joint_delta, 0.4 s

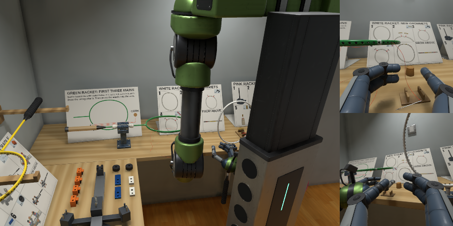R joints -96 -31 73 -124 -79 -136, 292 -115 863, 95 -3 30, -3 -100 0, 29, tips 0 -24 145, 12 22 146, -12 22 146. L joints -28 -13 71 125 -47 -55, 448 -39 844, 90 -42 9, -41 -91 -12, 46, tips 0 61 145, 12 -1 130, -12 -1 130. Torso joints 676. Base. Camera -555 660 1561, 79 -45 -42, -49 -87 3

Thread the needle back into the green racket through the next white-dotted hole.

R500500500500500500499t500500500i500500500m500500500 L508503504470484610499t500500500i500500500m500500500 B500500500
